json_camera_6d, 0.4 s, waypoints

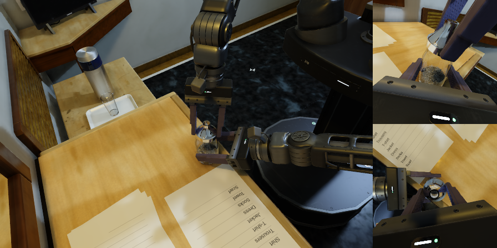R 55 17 662, 0 81 58, -99 -8 12, 57. L 55 68 719, -83 4 56, 36 -72 59, 65. Camera 624, -11 -66 -74
{"right": {"position": [0.055, 0.017, 0.662], "rotation": [-0.143, 0.576, -0.805, -0.990, -0.080, 0.119], "gripper": 0.057}, "left": {"position": [0.055, 0.068, 0.719], "rotation": [-0.426, -0.690, -0.585, 0.360, -0.723, 0.590], "gripper": 0.065}}

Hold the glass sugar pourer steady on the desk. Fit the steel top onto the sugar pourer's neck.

{"right": {"position": [0.051, 0.024, 0.662], "rotation": [-0.146, 0.619, -0.772, -0.988, -0.055, 0.143], "gripper": 0.047}, "left": {"position": [0.055, 0.067, 0.719], "rotation": [-0.426, -0.691, -0.584, 0.361, -0.722, 0.591], "gripper": 0.056}}
